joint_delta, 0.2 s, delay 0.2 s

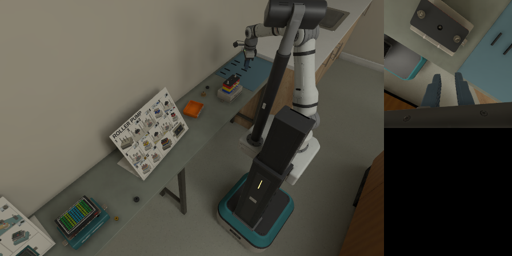R joints -66 23 97 0 60 113, 279 482 1105, 0 0 -100, 73 68 0, 22. Torso joints 556. Base. Camera -864 -132 1947, 47 45 -75, 69 -73 0

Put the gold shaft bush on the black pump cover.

R499501499500500501500 B413502477
